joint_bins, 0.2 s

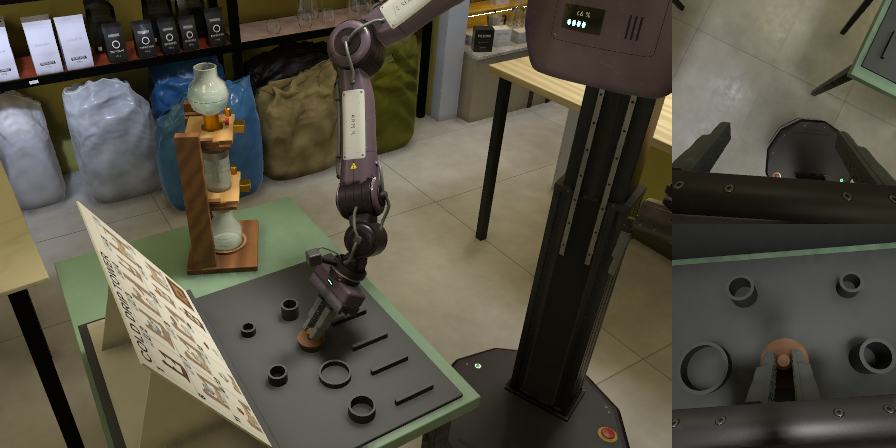R joints 43 42 -101 71 -6 -40 118, 501 -300 36, 52 -20 -83, -35 -94 1, 16. L joints -55 23 -14 144 19 -67 8, 255 199 255, 34 -1 -94, 0 -100 1, 110. Torso joints 896. Base. Camera 1144 289 866, -64 -53 -56, -63 77 0

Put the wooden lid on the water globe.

133 131 124 133 125 126 132 0 128 128 128 128 128 128 128 255 128 128 128 128
